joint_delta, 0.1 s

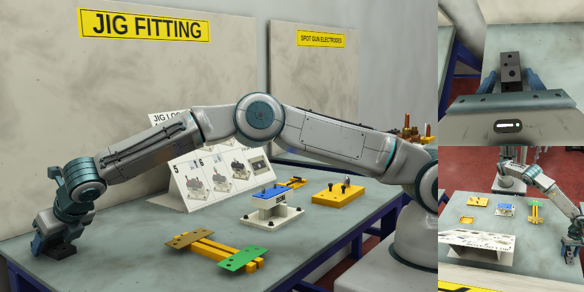R joints -38 64 22 50 -65 48 -106, 684 517 17, 66 6 -75, 10 -99 1, 66. Torso joints 395. Camera -159 858 376, 68 -71 -18, -73 -69 -4

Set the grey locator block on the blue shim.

R502497500504500495504460
